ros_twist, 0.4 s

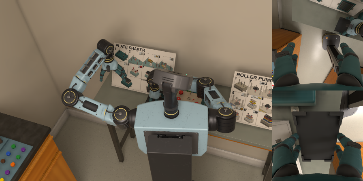R 428 130 65, -1 -1 -100, -97 26 1, 95, tips 19 -55 131, 19 56 132, -19 56 132, -19 -56 132. L 379 348 345, 0 0 -100, 0 -100 0, 112, tips 19 66 131, 19 -66 131, -19 -66 131, -19 66 131. Base. Camera -830 -96 1638, 64 17 -75, 12 -98 -12

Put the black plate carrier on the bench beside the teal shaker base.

right_twist: {linear: {x: -0.001, y: -0.001, z: -0.054}, angular: {x: 0.00, y: 0.00, z: 0.00}}
right_gripper: {position: 0.081}
right_thumb: {thumb_x: 0.000, thumb_y: 0.000, thumb_z: 0.000}
right_index: {index_x: 0.000, index_y: 0.000, index_z: 0.000}
right_middle: {middle_x: 0.000, middle_y: 0.000, middle_z: 0.000}
right_ring: {ring_x: 0.000, ring_y: 0.000, ring_z: 0.000}
left_twist: {linear: {x: 0.000, y: -0.001, z: 0.000}, angular: {x: 0.00, y: 0.00, z: 0.00}}
left_gripper: {position: 0.112}
left_thumb: {thumb_x: 0.000, thumb_y: 0.000, thumb_z: 0.000}
left_index: {index_x: 0.000, index_y: 0.000, index_z: 0.000}
left_middle: {middle_x: 0.000, middle_y: 0.000, middle_z: 0.000}
left_ring: {ring_x: 0.000, ring_y: 0.000, ring_z: 0.000}
cmd_vel: {linear: {x: 0.000, y: 0.000}, angular: {z: 0.000}}
